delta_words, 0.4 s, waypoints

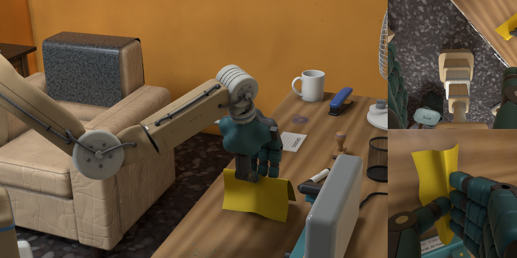R 125 691 1303, 19 93 30, 44 -36 82, 0, tips 0 -15 180, 43 6 183, 14 6 183, -14 6 183, -43 6 183. L -13 270 1626, 1 100 0, 36 0 -93, 156, tips 0 97 180, 43 -93 183, 14 -93 183, -14 -93 183, -43 -93 183. Camera 795, -1 40 91, 100 3 0

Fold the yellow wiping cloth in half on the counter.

R right 3 up 24 away 8 tipaway 15 tipright 8t500518492i500492497m500492497r500492497l500492497 L right 1 down 1
